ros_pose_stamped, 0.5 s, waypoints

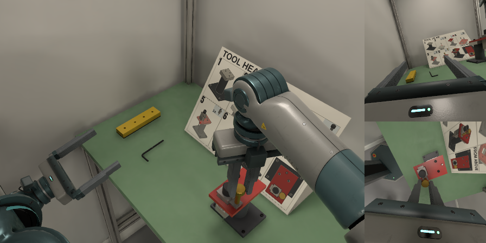R 466 -310 198, 0 0 -100, 75 -67 0, 25. L 421 86 99, 93 -28 23, -27 -96 -10, 128. Base. Camera 58 -461 788, 58 44 -69, 60 -80 0
right_pose: {position: {x: 0.4661, y: -0.3096, z: 0.1979}, orientation: {x: -0.913, y: -0.409, z: 0.001, w: 0.001}}
right_gripper: {position: 0.0252}
left_pose: {position: {x: 0.4213, y: 0.0865, z: 0.0986}, orientation: {x: 0.608, y: -0.121, z: 0.781, w: 0.076}}
left_gripper: {position: 0.1280}
base: {forward: 0.0000, left: 0.0000, turn_left: 0.000}

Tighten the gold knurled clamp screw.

right_pose: {position: {x: 0.4649, y: -0.3080, z: 0.1967}, orientation: {x: -0.985, y: 0.174, z: 0.005, w: -0.001}}
right_gripper: {position: 0.0000}
left_pose: {position: {x: 0.4213, y: 0.0866, z: 0.0987}, orientation: {x: 0.608, y: -0.120, z: 0.781, w: 0.077}}
base: {forward: -0.0001, left: 0.0000, turn_left: 0.000}
